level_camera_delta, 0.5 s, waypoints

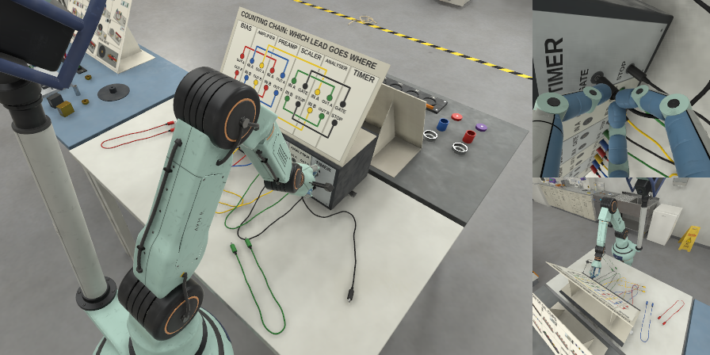R 126 800 755, 34 71 62, -66 64 -38, 7, tips 0 -20 147, 7 -1 141, -6 -1 141. Base. Camera 925, 0 72 69, 100 0 0

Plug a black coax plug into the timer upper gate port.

R513498513500500500506t500501500i482497488m517496488
